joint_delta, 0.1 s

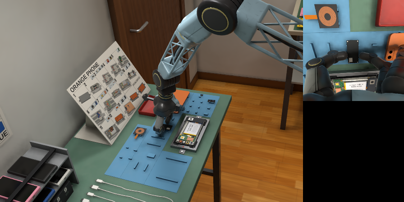R joints 5 60 -17 88 30 26 58, 807 -225 11, 15 -7 -99, -11 -99 5, 32, tips 0 -29 158, 30 124 157, 0 26 161, -30 125 157. Torso joints 605. Camera 310 883 1034, 36 -73 -59, -93 -36 -12

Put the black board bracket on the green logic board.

R500500500500500500500489t500504500i500499501m500494499r500500500
